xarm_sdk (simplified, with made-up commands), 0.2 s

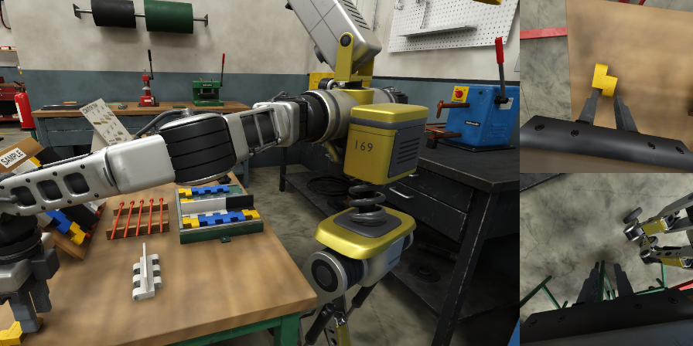R 291 -215 153, 0 0 -100, -91 41 0, 28. L 94 712 29, 0 0 -100, 89 -46 0, 29. Base. Camera -410 651 412, 74 -58 -34, -61 -79 2
right.set_servo_cartesian([291.0, -214.8, 152.5, -179.9, 0.0, -114.4])
right.set_gripper_position(214)
left.set_servo_cartesian([94.3, 711.8, 28.5, 179.9, 0.1, 62.8])
left.set_gripper_position(224)
base.move(0.0, 0.0, 0.0)

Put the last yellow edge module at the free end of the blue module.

right.set_servo_cartesian([291.0, -214.7, 152.5, -179.9, -0.1, -114.4])
left.set_servo_cartesian([94.5, 712.8, 23.5, 179.9, 0.1, 62.8])
